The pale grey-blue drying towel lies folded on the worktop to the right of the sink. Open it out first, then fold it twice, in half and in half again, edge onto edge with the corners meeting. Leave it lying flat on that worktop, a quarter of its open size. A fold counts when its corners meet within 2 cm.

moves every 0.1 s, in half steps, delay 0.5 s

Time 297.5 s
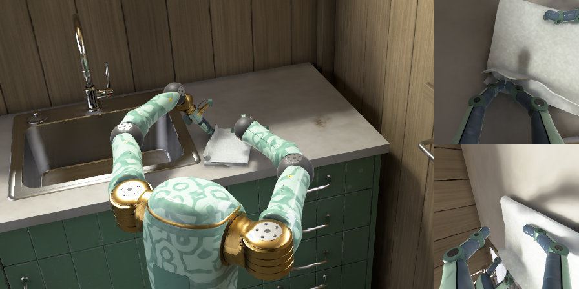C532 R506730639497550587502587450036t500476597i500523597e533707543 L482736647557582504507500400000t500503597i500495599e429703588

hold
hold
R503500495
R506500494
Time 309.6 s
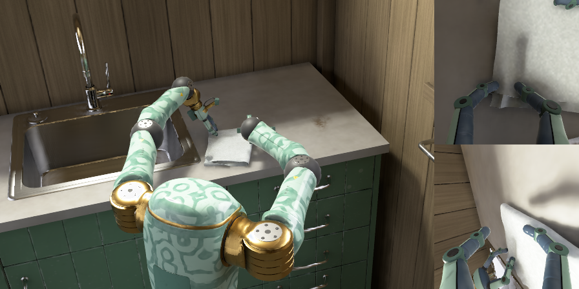C532 R510730638497550587502587450036t500476597i500523597e537707542 L484736650548588500500500400015t500513596i500487596e442702589

Lt500502501i500497501
Lt500511502i500488503
Lt500517502i500482503
L500498493t500517501i500481502
Lt500514500i500482501
Lt500510500i500490500
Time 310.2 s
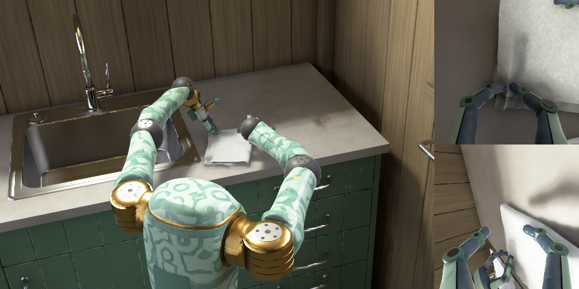C532 R510730638497550587502587450036t500476597i500523597e537707542 L484737650548588500500500400003t500508595i500494594e442703589

Lt500507500i500497500
Li500501500
Lt500502500
L500496493t500500499
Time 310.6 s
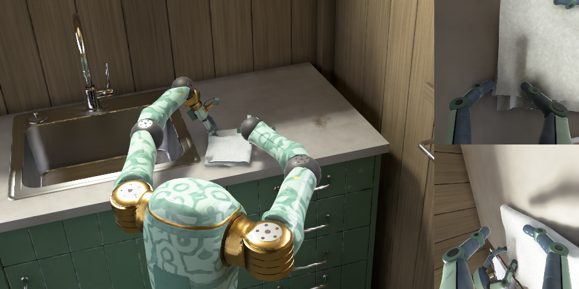C532 R510730638497550587502587450036t500476597i500523597e537707542 L484737650548588500500500400037t500524596i500477597e442702589

Lt500499500
L500494493t500498500
L500484493t500496501
L497474493
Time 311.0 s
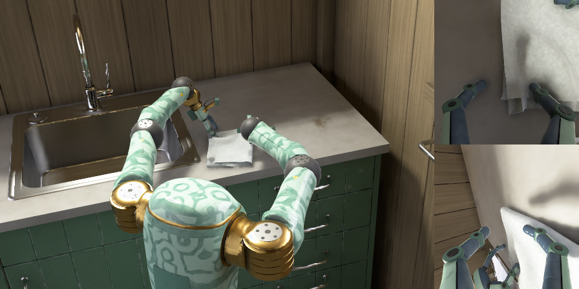C532 R510730638497550587502587450036t500476597i500523597e537707542 L484737650548588500500500400046t500530596i500473597e442702589

L490468493
L483464493t500499500
L474464492
L470466491
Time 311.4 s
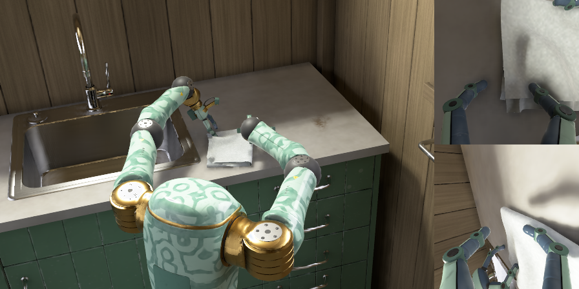C532 R510730638497550587502587450036t500476597i500523597e537707542 L484735650548588500500500400043t500528596i500474597e442702589

L477476492
hold
hold
hold
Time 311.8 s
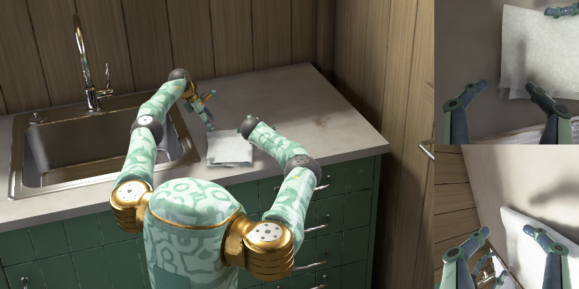C532 R510730638497550587502587450036t500476597i500523597e537707542 L482729650548588500500500400041t500526597i500474597e442699589

hold
hold
L500498490
hold
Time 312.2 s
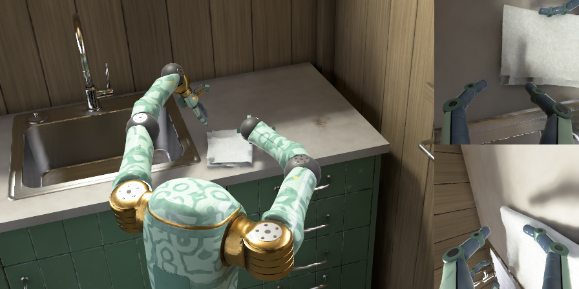C532 R510730638497550587502587450036t500476597i500523597e537707542 L478725650548588500500500400041t500526597i500474597e440697589

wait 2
R501500496 L509500480493488493500
R501502496 L519502465487476487500
R499502494 L520502456484470484500
R501502496 L522502457482470483500e451504491
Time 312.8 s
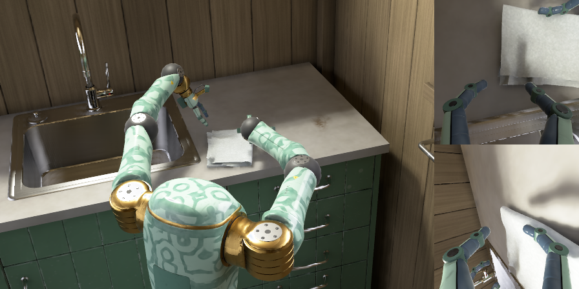C532 R510730638497550587502587450036t500476597i500523597e537707542 L478725649548588500500500400041t500526597i500474597e439697589

L522502460482470483500
L522502460482470483500
L521504461482472483500
L520504463484472484500
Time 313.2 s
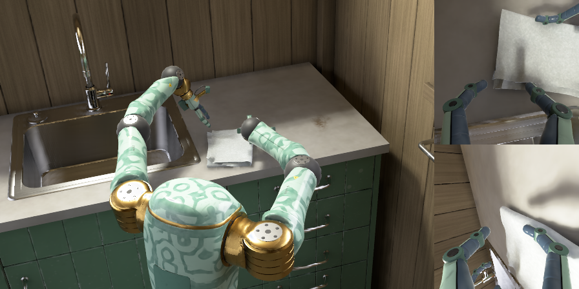C532 R510731638497550587502587450036t500476597i500523597e537707542 L480726646552585500509495401041t500526597i500474597e431698588

L520510467489478488500
L520516475492486490500
L517522482
L511524491
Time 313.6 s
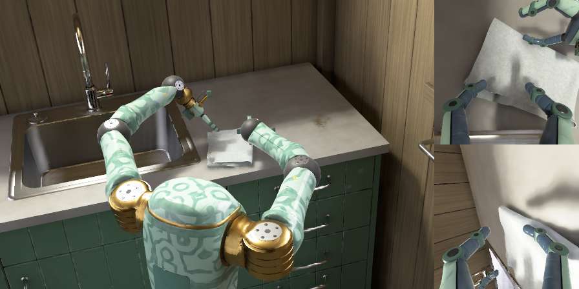C532 R510731638497550587502587450036t500476597i500523597e537707542 L485726638562578502529480407041t500526597i500474597e420699586

L503518502
L495506511
L492500516
L492500516
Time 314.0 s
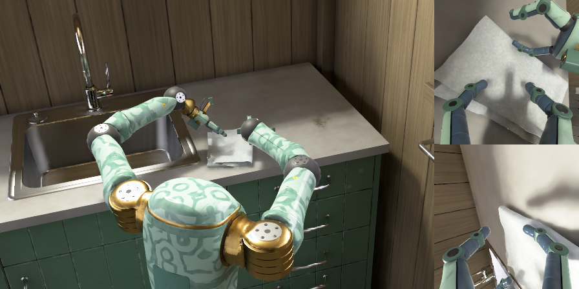C532 R510731638497550587502587450036t500476597i500523597e537707542 L489729632569572506541468415041t500526597i500474597e415701584

L490500515
L489498517
L489498517
L490498515
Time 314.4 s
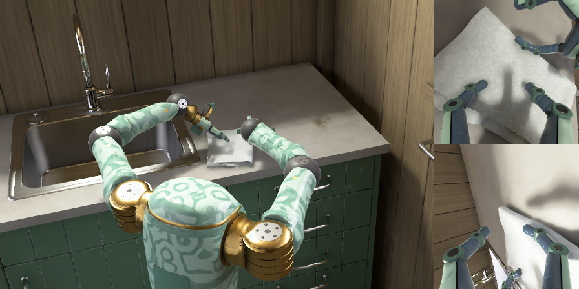C532 R510731638497550587502587450036t500476597i500523597e537707542 L490733633569572506541467415041t500526597i500474597e415703585

L491500513
L491500513
L489498512
L490496510
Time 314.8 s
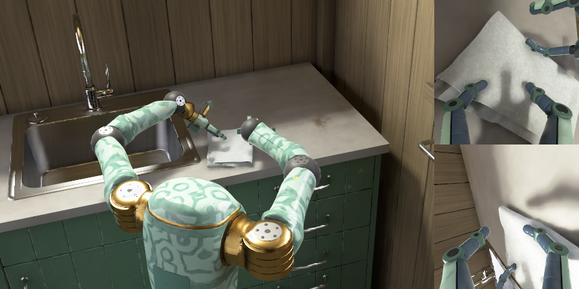C532 R510731638497550587502587450036t500476597i500523597e537707542 L487733637569572506541467415041t500526597i500474597e417703585

L490488508
L489480505502500501500
L485474504509504508500
L478472504518508517500
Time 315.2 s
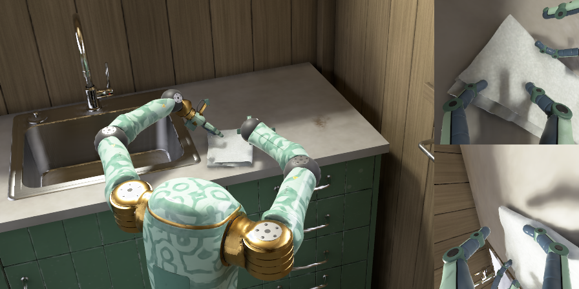C532 R510731638497550587502587450036t500476597i500523597e537707542 L485734641569572506541467415041t500526597i500474597e419704586

L472470505524512521500
L472472505525512520500
L483482503515508513500
hold
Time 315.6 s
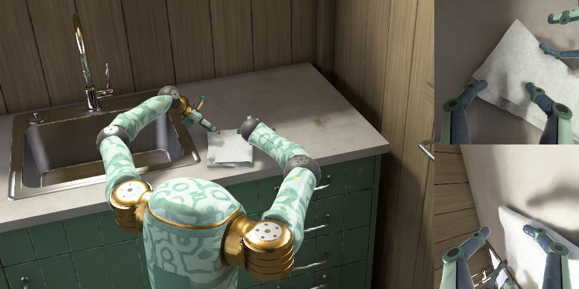C532 R510731638497550587502587450036t500476597i500523597e537707542 L483732644569572506541468415041t500526597i500474597e420703586

L501498496
hold
hold
hold
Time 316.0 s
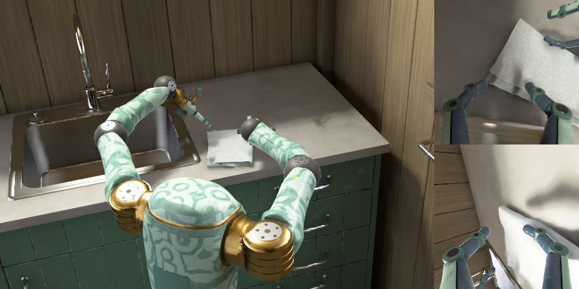C532 R510731638497550587502587450036t500476597i500523597e537707542 L477726646560579513538487408041t500526597i500474597e419699586

hold
L501498498
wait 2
L501498496502500501500
hold
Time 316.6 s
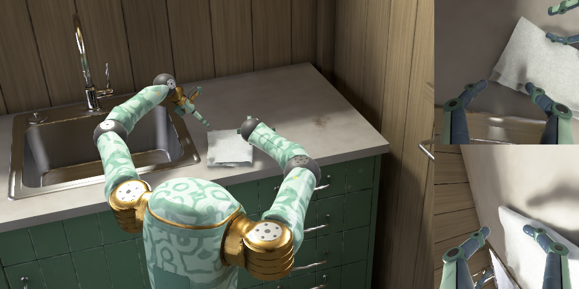C532 R510731638497550587502587450036t500476597i500523597e537707542 L477725646558580514537490408041t500526597i500474597e419699586

hold
R502490494 L502500489502506501500t500512500i500488500
R502484494 L502504482503512502500t500522500i500477500
R501480496 L502506479502514504500
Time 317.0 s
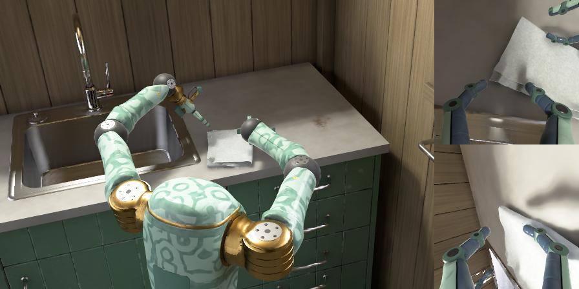C532 R510731638497550587502587450036t500476597i500523597e537707542 L477725646558580514537490407041t500526597i500474597e419699586

R498480496 L502508479502514504500t500514499
R497484498502500501500 L503508478502514504500i500495499
R494486501 L503506478505514503500e500494500
R491490506503500499500 L503506478505514503500e501496503
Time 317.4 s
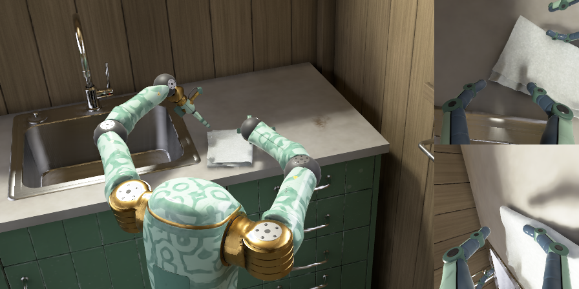C532 R510730638497550587502587450036t500476597i500523597e537707542 L477726645558581513533492406060t500536597i500465598e419699585

R488496511504500501500 L502506479504514505500
R487500513504500501500 L502508479502514504500
R487498513504500501500 L503506478502514504500
R487498513504500501500 L503506478502514504500
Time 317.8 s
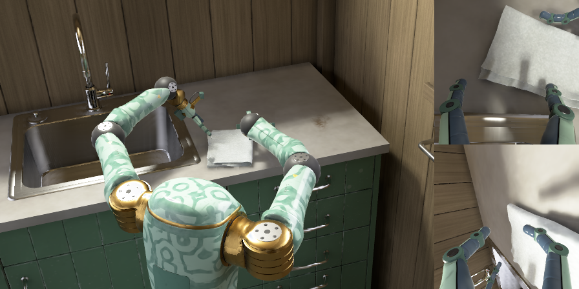C532 R510727638497550587502587450036t500476597i500523597e537705542 L477728641557582509524494403083t500550596i500451597e418700585

R488498511504500501500 L505506479504514505500
R492498504 L503506481505514503500
L503506481503514502500
L502508487
